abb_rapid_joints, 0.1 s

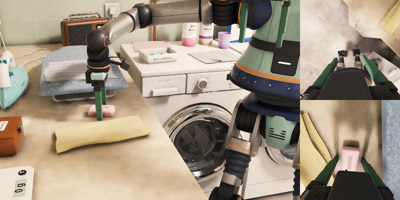R joints 67 73 -73 82 -95 84 -110, 431 -484 13, 0 1 -100, -88 -48 -1, 73. L joints 118 5 -82 87 -62 100 -94, 345 -38 282, 0 0 -100, 0 -100 0, 80. Torso joints 342. Camera 1206 145 472, -80 -46 -39, -50 86 1
T_ROB_R: MoveAbsJ [66.6,73.3,-72.8,82.4,-95.2,83.7,-110.4], vmax, fine, tool0;
T_ROB_R: g_MoveTo 72.5;
T_ROB_L: MoveAbsJ [117.9,5.1,-82.5,86.9,-62.3,100.5,-93.7], vmax, fine, tool0;
T_ROB_L: g_MoveTo 80.0;
Set_torso [341.9];

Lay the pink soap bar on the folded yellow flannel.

T_ROB_R: MoveAbsJ [66.7,73.3,-72.8,82.5,-95.2,83.8,-110.4], vmax, fine, tool0;
T_ROB_R: g_MoveTo 66.5;
